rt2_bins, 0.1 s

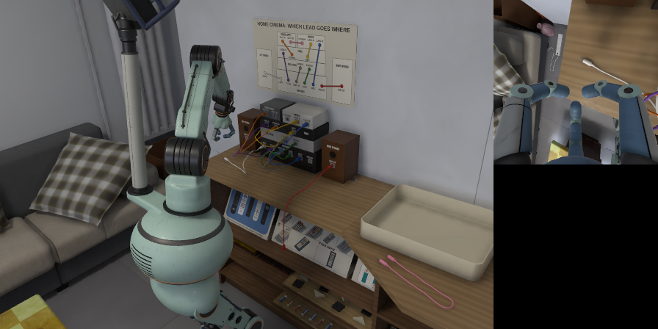R 472 419 146, 15 36 -92, -29 -87 -39, 22, tips 0 -19 133, 16 9 133, -16 9 133. Base. Camera -712 -991 923, 61 65 -45, 70 -71 -7

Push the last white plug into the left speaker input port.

0 134 129 113 123 131 129 217 128 128 128 128 128 128 128 128 128 128 128 128
